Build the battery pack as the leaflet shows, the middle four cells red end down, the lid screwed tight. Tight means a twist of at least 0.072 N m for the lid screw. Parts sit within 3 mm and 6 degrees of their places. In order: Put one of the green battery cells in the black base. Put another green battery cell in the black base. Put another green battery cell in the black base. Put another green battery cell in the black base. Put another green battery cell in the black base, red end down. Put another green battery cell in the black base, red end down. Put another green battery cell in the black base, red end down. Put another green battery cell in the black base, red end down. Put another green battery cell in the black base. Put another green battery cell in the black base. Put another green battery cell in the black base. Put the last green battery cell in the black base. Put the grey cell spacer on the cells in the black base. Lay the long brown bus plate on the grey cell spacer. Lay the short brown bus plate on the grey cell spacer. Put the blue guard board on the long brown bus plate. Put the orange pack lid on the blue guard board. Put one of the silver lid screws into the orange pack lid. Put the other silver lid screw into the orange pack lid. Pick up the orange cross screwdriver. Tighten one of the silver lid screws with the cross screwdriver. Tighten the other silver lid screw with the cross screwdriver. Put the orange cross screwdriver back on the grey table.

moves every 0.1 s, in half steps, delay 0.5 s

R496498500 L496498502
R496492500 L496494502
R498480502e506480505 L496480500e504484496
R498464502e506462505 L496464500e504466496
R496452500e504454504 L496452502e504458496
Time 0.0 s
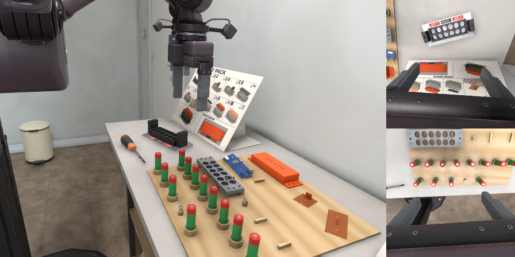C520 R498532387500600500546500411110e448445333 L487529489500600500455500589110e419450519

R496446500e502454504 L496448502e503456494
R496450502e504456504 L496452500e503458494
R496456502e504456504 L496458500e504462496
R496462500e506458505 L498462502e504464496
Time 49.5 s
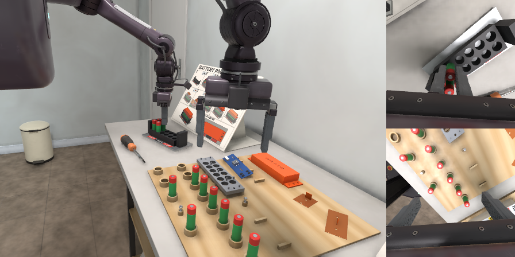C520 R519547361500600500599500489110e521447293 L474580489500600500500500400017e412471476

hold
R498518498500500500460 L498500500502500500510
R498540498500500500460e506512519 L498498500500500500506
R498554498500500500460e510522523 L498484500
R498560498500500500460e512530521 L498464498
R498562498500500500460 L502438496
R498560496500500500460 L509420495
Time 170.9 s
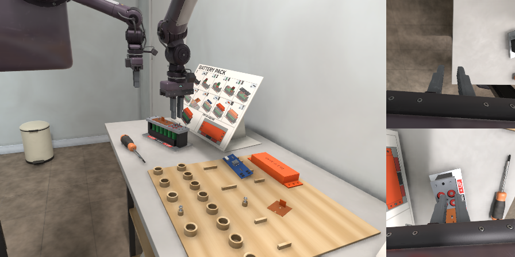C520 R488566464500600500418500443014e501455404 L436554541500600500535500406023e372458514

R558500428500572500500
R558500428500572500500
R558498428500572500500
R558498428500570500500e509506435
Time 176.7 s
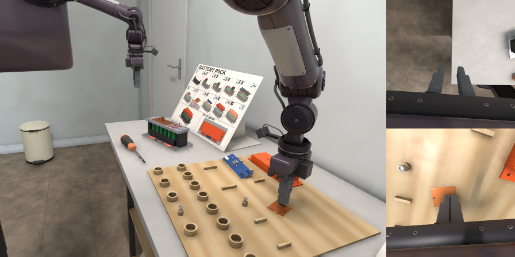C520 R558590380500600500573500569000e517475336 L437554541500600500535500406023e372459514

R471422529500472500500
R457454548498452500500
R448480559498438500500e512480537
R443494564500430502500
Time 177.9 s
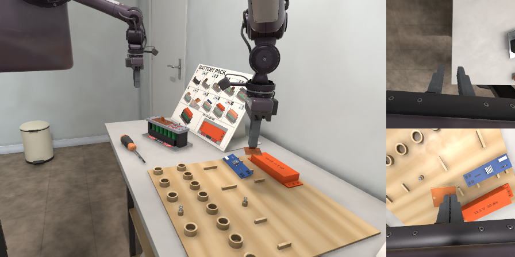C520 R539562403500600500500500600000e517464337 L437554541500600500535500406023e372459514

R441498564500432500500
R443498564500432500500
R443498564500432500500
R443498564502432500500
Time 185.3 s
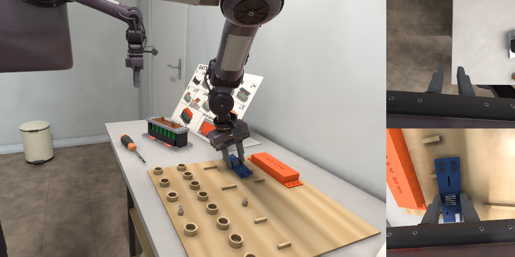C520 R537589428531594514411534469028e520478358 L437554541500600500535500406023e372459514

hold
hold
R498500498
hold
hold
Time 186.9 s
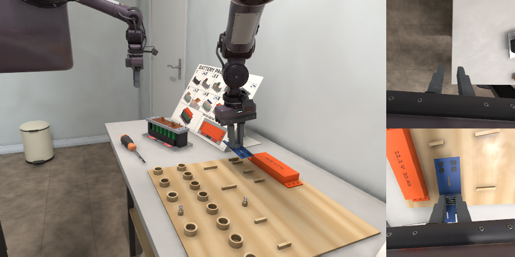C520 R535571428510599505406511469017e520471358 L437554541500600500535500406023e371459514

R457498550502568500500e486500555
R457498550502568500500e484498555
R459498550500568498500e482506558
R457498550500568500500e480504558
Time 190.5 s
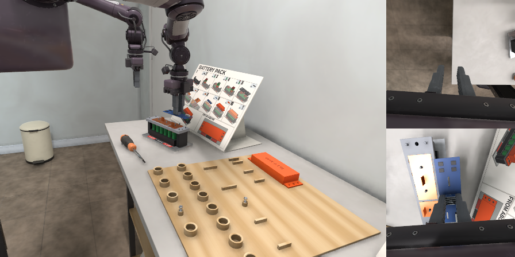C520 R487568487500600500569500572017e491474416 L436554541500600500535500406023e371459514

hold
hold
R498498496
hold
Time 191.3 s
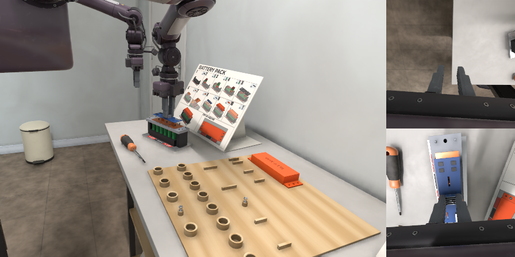C520 R479569478500600500570500571017e497472412 L436554541500600500535500406023e371459514

R500498496
hold
hold
hold
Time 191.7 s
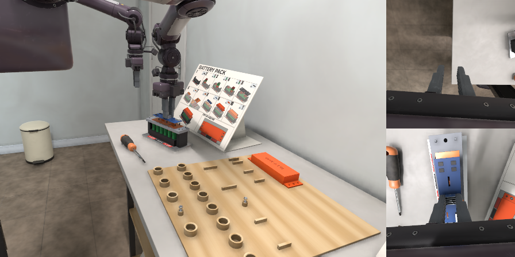C520 R479570478500600500570500571017e497473412 L436554541500600500535500406023e371459514

hold
hold
hold
R500500498
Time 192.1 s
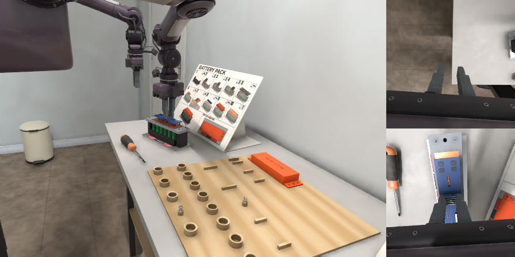C520 R479570478500600500570500571017e497473412 L436554541500600500535500406023e371459514

hold
R500500498
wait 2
R496498496
hold
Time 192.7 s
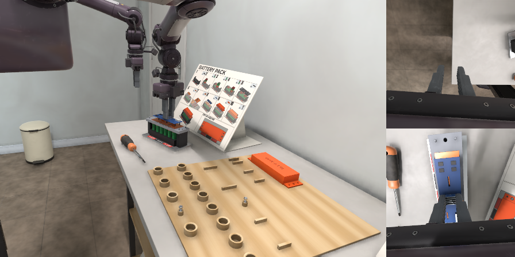C520 R479570478500600500570500571017e497473412 L436554541500600500535500406023e371459514

hold
R499500494
hold
R501498494
R502498496
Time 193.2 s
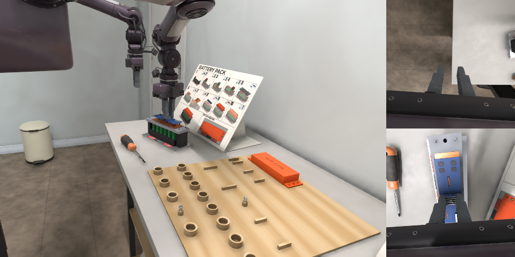C520 R478571478500600500570500571017e497473412 L436554541500600500535500406023e371459514

hold
R498500498
R498504498
R500506498
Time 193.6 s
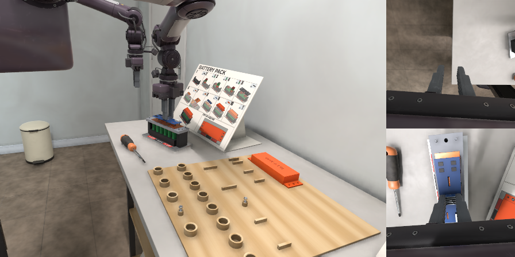C520 R478571478500600500570500571017e497473412 L436554541500600500535500406023e371459514

R500508496
R500508496
hold
hold
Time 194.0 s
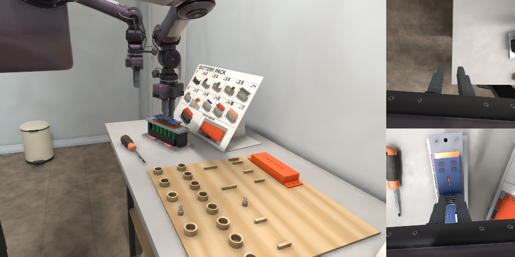C520 R478571478500600500570500571017e497473412 L436554541500600500535500406023e371459514

R500502496500500500512
hold
hold
hold
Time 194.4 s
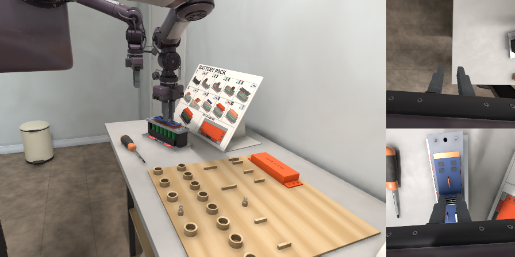C520 R479573478500600500570500571017e496475412 L436554541500600500535500406023e371459514

hold
hold
hold
R500482496
R500462496500500500540
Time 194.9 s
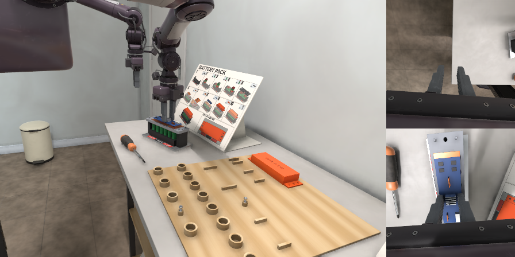C520 R479573478500600500570500571029e496475412 L436554541500600500535500406023e371459514

R524460482500502500540
R561474456500508500540
R591488439500512500540
R604496432500512500540e549490437
R606498433500512500540e545488434
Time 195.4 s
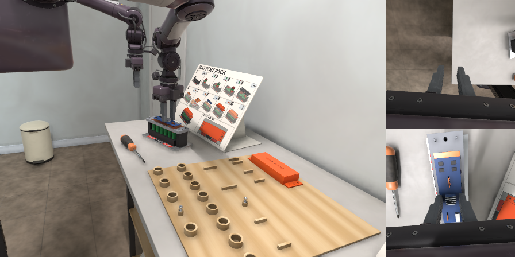C520 R479572478500600500570500571029e497474412 L436554541500600500535500406023e371459514

R602498432500512500528e537492437
R602498432500512500500
R604498432500512500500
R604500432500512500500
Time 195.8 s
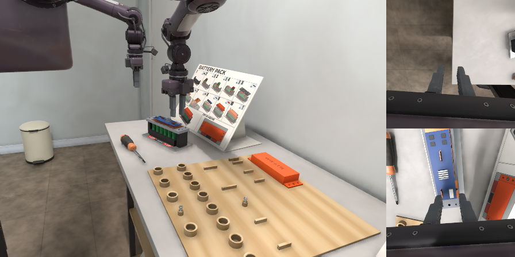C520 R490566471500600500574500567036e505471402 L436554541500600500535500406023e371459514

R604500432500512500500
R604498430500512500500e512496459
R602498430500514500500e507494471
R602498432500514498500
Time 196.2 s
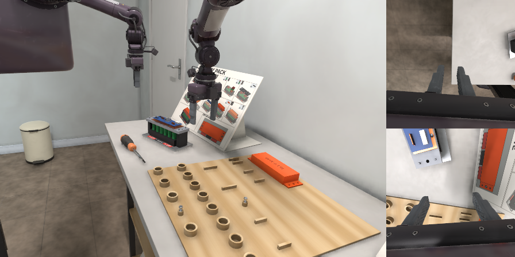C520 R513566456500600500580500560078e514468387 L436554541500600500535500406023e371459514

R603500434500512498500
R595504439500512500500
R582512446500512500500
R558526460
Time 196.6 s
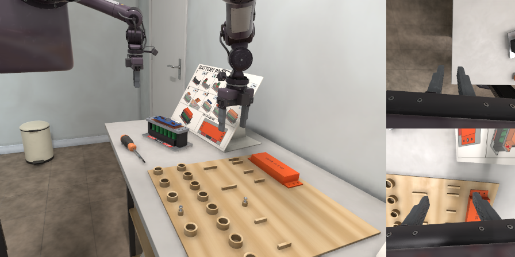C520 R536566441499600500585500552078e518468374 L437554541500600500535500406023e371459514

R531542477500502498500
R511550489
R501548494
R496532498
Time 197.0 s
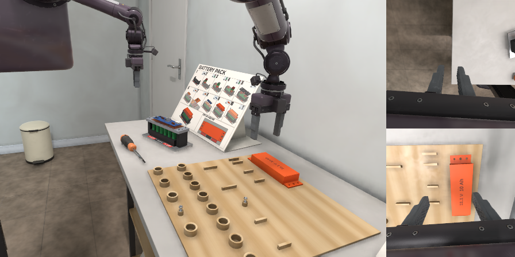C520 R558566426499600500590500544078e519469369 L436554541500600500535500406023e371459514

hold
hold
R498498498
hold
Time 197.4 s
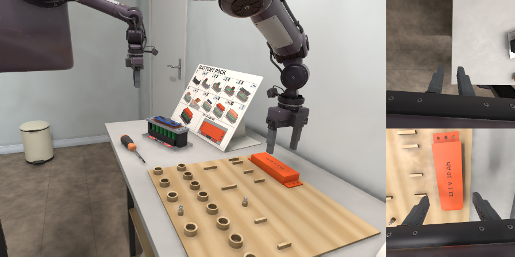C520 R568575421500600500591500541078e519475372 L437554541500600500535500406023e371459514

hold
R496506498
R496518498
R496528498
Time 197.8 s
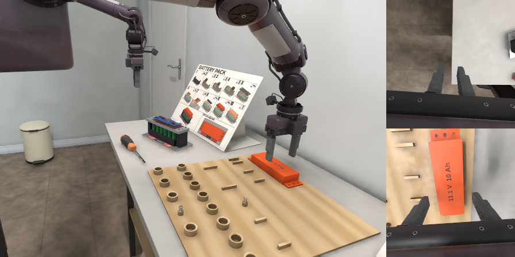C520 R568579421500600500591500541078e518477373 L437554541500600500535500406023e371459514

R494534497
R494534499
R494530499
R496518498
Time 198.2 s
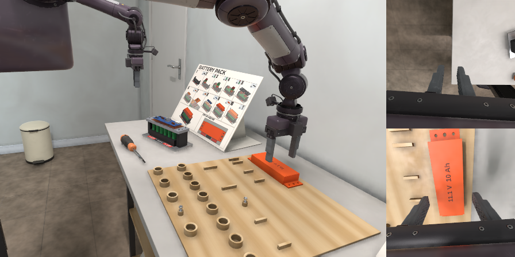C520 R568581421500600500591500541078e518478373 L437554541500600500535500406023e371459514

R496506498
hold
R496498496500500500460
R498498496500500500460
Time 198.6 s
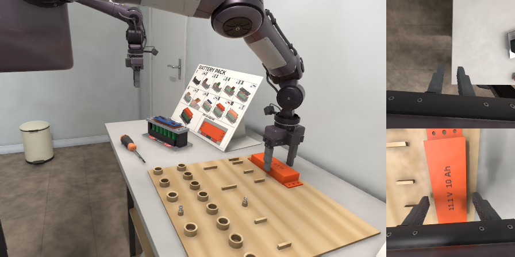C520 R567588421500600500591500541078e517483376 L437554541500600500535500406023e371459514

R496498498500500500460
R496498498
R496498498500500500460
R496498498500500500490
R496498496500500500490
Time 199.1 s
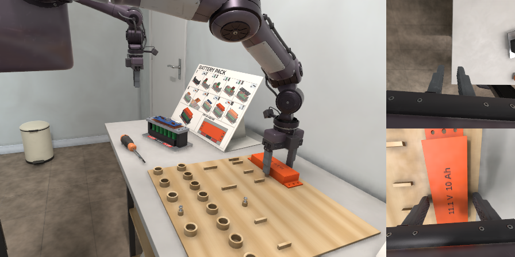C520 R567590421500600500591500541078e516484377 L437554541500600500535500406023e371459514

R496498496500500500490
hold
hold
hold
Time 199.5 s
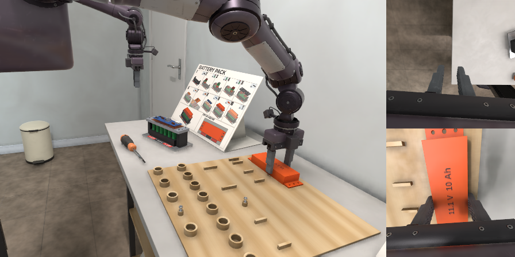C520 R567590421500600500591500541057e516485377 L437554541500600500535500406023e371459514

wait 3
R494498497
hold
R494498497
hold
hold
R496494498
R496472498
R496444498
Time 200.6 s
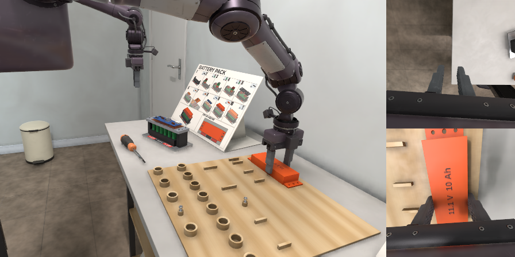C520 R567590421500600500591500541057e516484377 L437554541500600500535500406023e371459514

R496410498e510444483
R494390497500498500500
R475398505498482500500
R454424517498464500500
R437460528500446500500
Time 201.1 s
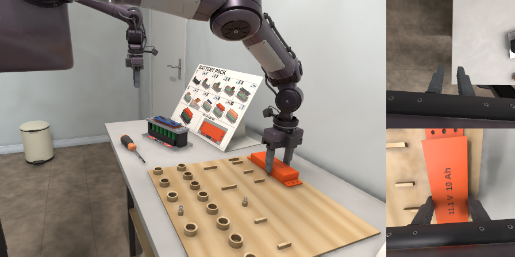C520 R567588421500600500591500541057e517483376 L437554541500600500535500406023e371459514

R428486533500432502500
R422498536500428502500
R420498536500428500500e494480521
R420498534500428500500e493482525
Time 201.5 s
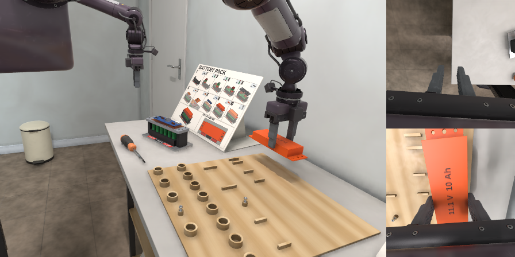C520 R565567422500600500589500546057e519469369 L437554541500600500535500406023e371459514

R420498534500428500500e491482529
R420498536502428500500
R420498536500428502500
R420498536500428502500
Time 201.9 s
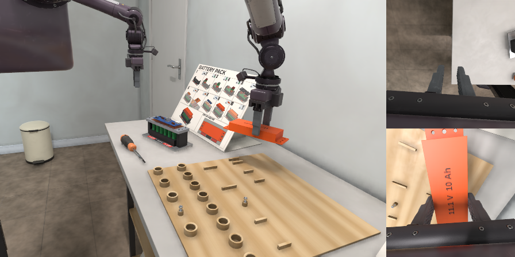C520 R550562429500600500557500582057e519464368 L437554541500600500535500406023e371459514

R422498536500428500500
R422498534500428500500
R420498534502428502500
R420500534502428502500e474486554
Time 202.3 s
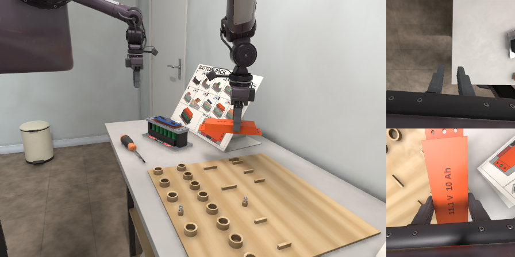C520 R533562438501600500505500600057e517459372 L436554541500600500535500406023e371459514

R422500534500428500500
R422498534500430500500
R422498536502430500500
R422498536502428500500
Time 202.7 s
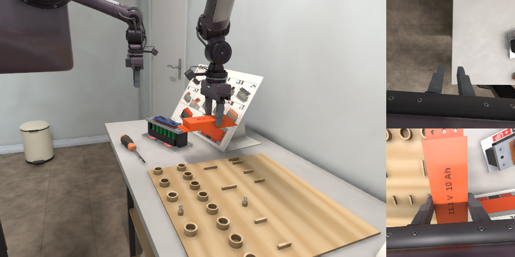C520 R516562447500600500451501587057e514456381 L437554541500600500535500406023e371459514

R420498534500428500500
R420498534500428500500
R422498534500428500500e446488555
R424498534502428502500e442488552
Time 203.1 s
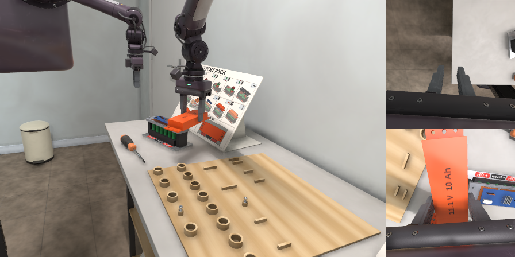C520 R498562455500600500412500548057e508453392 L436554541500600500535500406023e371459514

R424498532502428502500e441492548
R433498527500432500500e451506541
R443500524500440500500e471524531
R458510516502460500500e483536524
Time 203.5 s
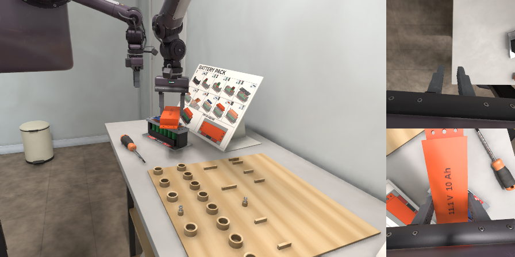C520 R481563464500600500400500494057e499450404 L436554541500600500535500406023e371459514

R475518509502482500500e488532519
R488512503e491520513
hold
R500498496500500500500
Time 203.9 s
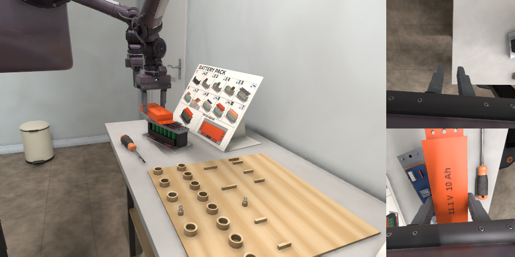C520 R465562472500600500418500443057e488448414 L436554541500600500535500406023e371459514

hold
R502498498
R516498506e504512500
R529498511e510522499
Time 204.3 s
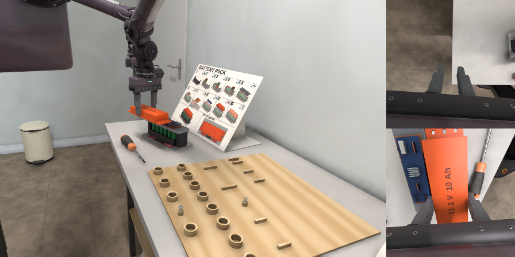C520 R458565475499600500430500428057e485454418 L437554541500600500535500406023e372459514

R541498516e508522501
R546498521
R546498521
R542498520
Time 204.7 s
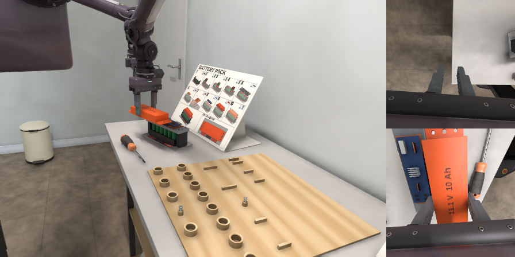C520 R459565476499600500430500428057e485454418 L436554541500600500535500406023e371459514

R529504513e499524506
R516508506502500498500e502526504
R508506499e500518504
R502500496
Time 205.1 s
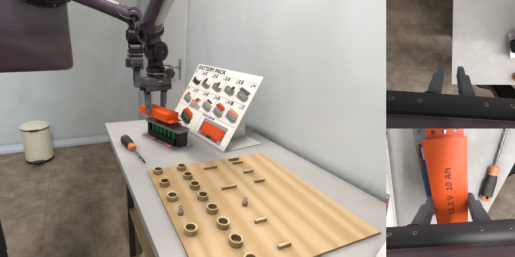C520 R468565480499600500430499428057e488457417 L437554541500600500535500406023e372459514

R498498496500500500500
hold
hold
R500502496
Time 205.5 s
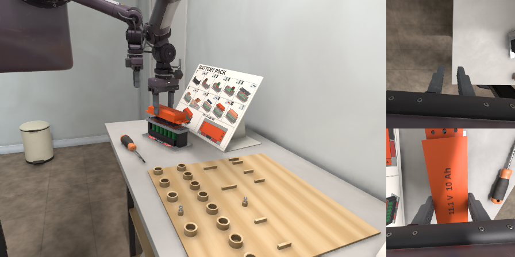C520 R474567483500600501430500428057e488460418 L436554541500600500535500406023e371459514

R498508496
R498510496
R500510496500500500500
R500508496
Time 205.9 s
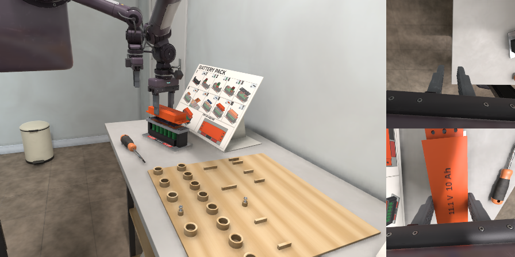C520 R474567483500600501430500428057e488461418 L436554541500600500535500406023e371459514

R498508498
R498510498
R498510496
R500510496e498520504
